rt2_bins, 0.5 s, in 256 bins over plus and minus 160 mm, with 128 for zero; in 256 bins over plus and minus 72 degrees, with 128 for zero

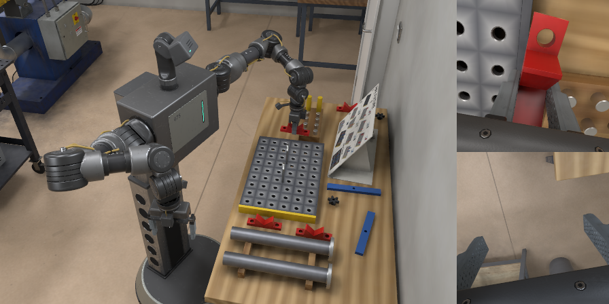R 376 -383 1172, 0 0 -100, 90 45 0, 110. L 288 555 941, 0 0 -100, -29 96 0, 29. Base. Camera 1069 -999 2238, -47 61 -64, 81 58 -3

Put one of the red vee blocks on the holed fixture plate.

0 128 128 128 128 128 128 0 191 83 112 128 128 136 255 128 128 128
